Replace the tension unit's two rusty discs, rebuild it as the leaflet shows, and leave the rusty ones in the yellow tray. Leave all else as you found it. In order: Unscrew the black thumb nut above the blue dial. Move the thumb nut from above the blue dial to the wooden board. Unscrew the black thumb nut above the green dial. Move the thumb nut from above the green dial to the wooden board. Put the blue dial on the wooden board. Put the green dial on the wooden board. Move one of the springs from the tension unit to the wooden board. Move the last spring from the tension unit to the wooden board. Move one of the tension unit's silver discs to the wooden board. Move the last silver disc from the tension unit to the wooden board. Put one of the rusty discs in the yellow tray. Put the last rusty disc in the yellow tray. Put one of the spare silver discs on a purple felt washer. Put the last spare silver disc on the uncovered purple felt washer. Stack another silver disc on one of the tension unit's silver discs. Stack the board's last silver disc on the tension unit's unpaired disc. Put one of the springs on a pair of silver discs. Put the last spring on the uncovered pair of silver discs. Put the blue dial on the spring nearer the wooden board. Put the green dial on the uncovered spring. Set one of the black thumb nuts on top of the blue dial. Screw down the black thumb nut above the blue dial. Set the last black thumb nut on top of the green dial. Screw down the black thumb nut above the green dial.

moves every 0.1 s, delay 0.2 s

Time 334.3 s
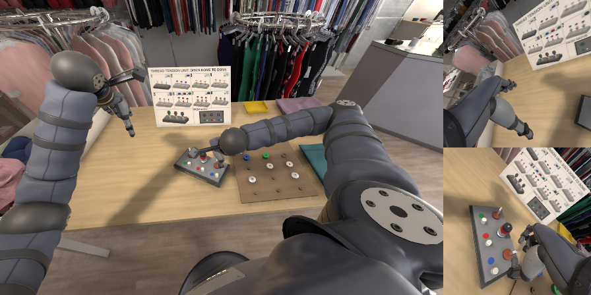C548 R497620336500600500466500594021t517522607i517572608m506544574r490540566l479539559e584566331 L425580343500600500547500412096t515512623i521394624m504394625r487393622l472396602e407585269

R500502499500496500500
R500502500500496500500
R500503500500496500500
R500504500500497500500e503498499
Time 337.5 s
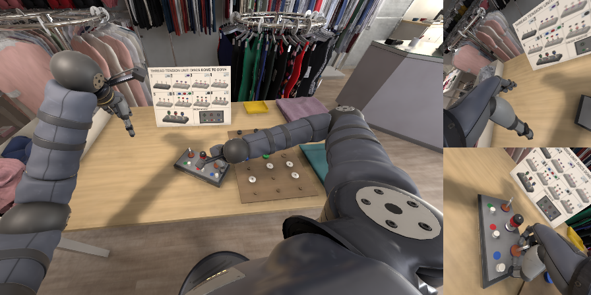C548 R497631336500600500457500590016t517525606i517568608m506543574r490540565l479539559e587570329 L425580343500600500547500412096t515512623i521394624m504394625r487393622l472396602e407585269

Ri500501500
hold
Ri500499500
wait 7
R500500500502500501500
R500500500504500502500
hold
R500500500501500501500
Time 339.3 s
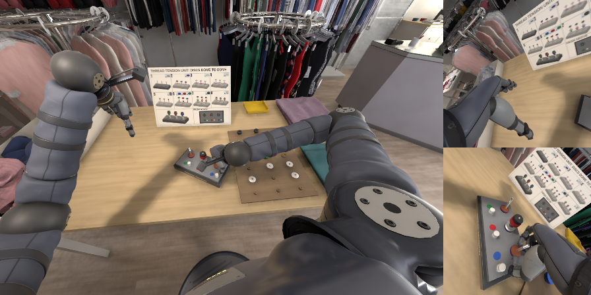C548 R497631336498600504457496590015t517526606i517568608m506544574r490540566l478539560e587571329 L425580343500600500547500412096t515512623i521394624m504394625r487393622l472396602e408585269

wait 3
Rt500503500i500496500
Rt501505500i501495500
Ri501495500
Rt500499500i500499499
Rt500501499i500497498m500500499r500500499l501500499
Rm500500497r500500497l501500497
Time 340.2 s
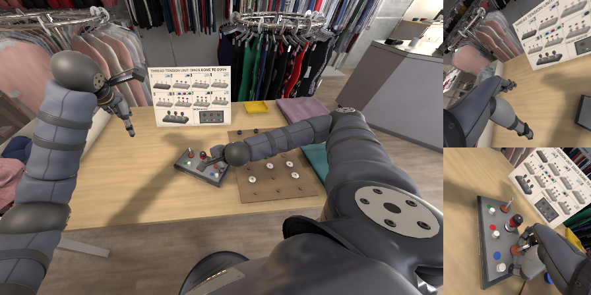C548 R497631336498600504457496590012t517528607i518566609m506544574r490540566l478539560e587571329 L425580343500600500547500412096t515512623i521394624m504394625r487393622l472396602e407585269

Rt500503499i500497499
Rm500500497r500500497l500500497
Rm500500497r500500497
Ri501496499m500500497l500501498
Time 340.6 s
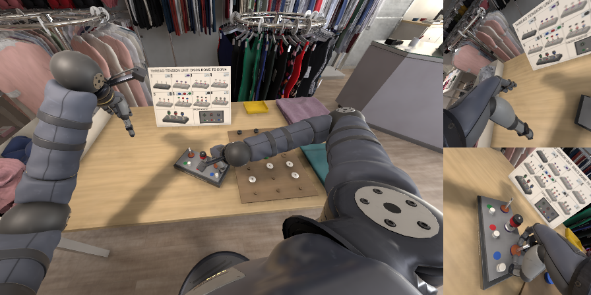C548 R497631336498600504457496590012t517528607i517565608m506544571r490540563l479539557e587571329 L425580343500600500547500412096t515512623i521394624m504394625r487393622l472396602e407585269

Rm500500497r500501498
hold
hold
hold
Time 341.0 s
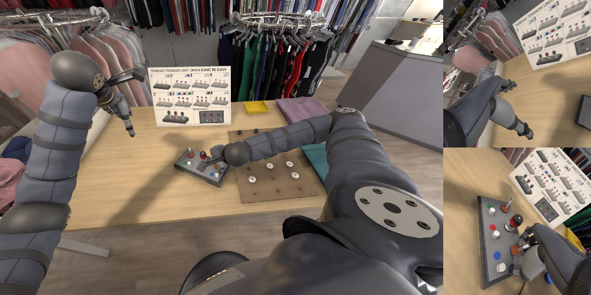C548 R497631336498600504457496590012t517528607i518565608m506544568r490541560l479540555e587570329 L425580343500600500547500412096t515512623i521394624m504394625r487393622l472396602e407585269

Rm500501499r500501499l500501499
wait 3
R500499500
hold
R500498500
hold
R500498499
R501498499
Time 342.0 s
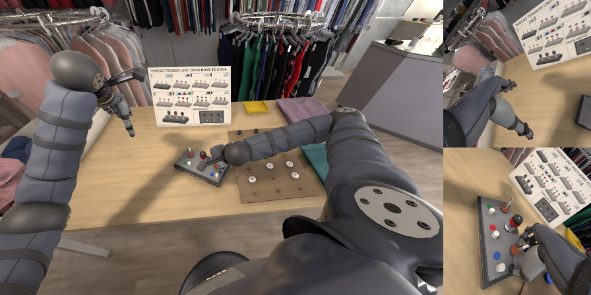C548 R497630336498600504457496590012t517528607i518565608m506545566r490542559l478541554e587570329 L425580343500600500547500412096t515512623i521394624m504394625r487393622l472396602e408585269

hold
hold
hold
hold
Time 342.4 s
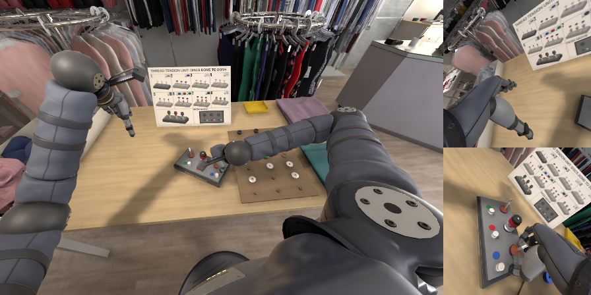C548 R497630336498600504457496590012t517528607i518565608m506545566r490542559l478541554e588570329 L425580343500600500547500412096t515512623i521394624m504394625r487393622l472396602e407585269

hold
hold
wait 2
R499498500
R499496500
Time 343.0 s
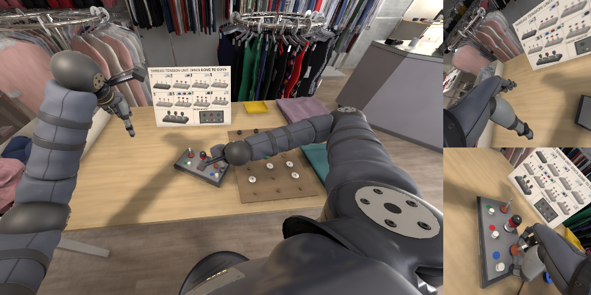C548 R497630336498600504457496590012t517528607i518565608m506545566r490542559l478541554e588570329 L425580343500600500547500412096t515512623i521394624m504394625r487393622l472396602e407585269

R500495500
R500495500
R500495501
R500494501
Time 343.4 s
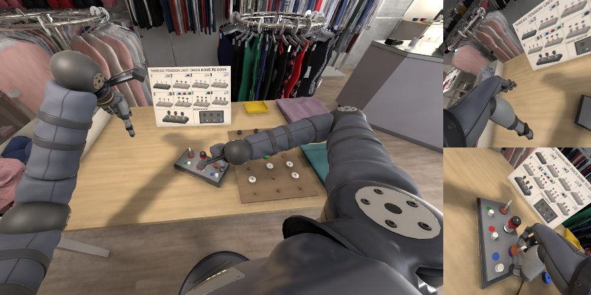C548 R497628336498600504457496590012t517528607i518565608m506545566r490542559l478541554e588570329 L425580343500600500547500412096t515512623i521394624m504394625r487393622l472396602e408585269

R500494500
R500494499
R500494500
R500494500
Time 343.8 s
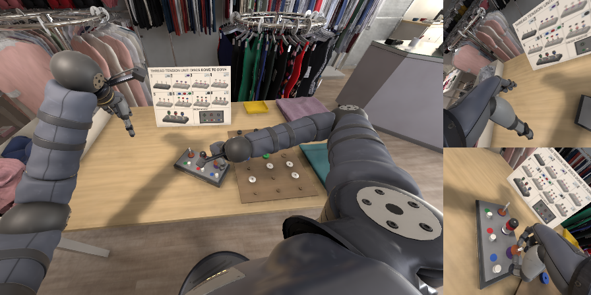C548 R497626336498600504457496590012t517528607i518565608m506545566r490542559l478541554e588569329 L425580343500600500547500412096t515512623i521394624m504394625r487393622l472396602e407585269

R500494500
R500494501
R499493501
R499493500
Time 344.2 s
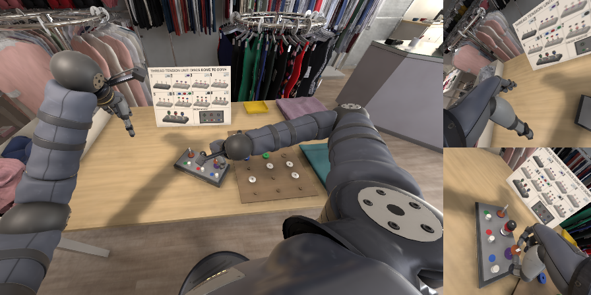C548 R497623336498600504457496590012t517528607i518565608m506545566r490542559l478541554e588568329 L425580343500600500547500412096t515512623i521394624m504394625r487393622l472396602e407585269

R499493499e498494501
R499494499t502503498
R499494499
R499494499
